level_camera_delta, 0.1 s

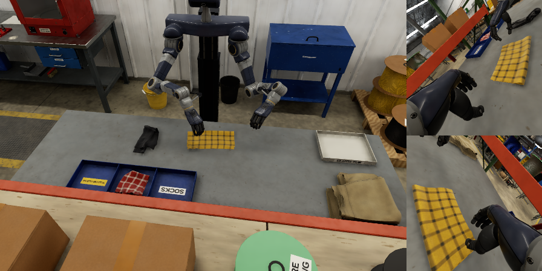R -50 1081 1151, 2 100 -3, 60 -3 -80, 39, tips 15 20 124, 21 74 125, 4 74 125, -13 75 122, -28 77 109. L 292 1050 1166, -18 97 -17, 70 24 68, 50, tips 15 -14 124, 21 -79 125, 4 -79 125, -13 -79 122, -28 -81 110. Base. Camera 1183, -1 70 71, 100 2 0

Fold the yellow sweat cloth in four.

R510503504500487500501t500501500i500500500m500500500r500500500l500500500 L500500500500500500501t500500500i500501500m500500500r500500500l500500500 B500500500
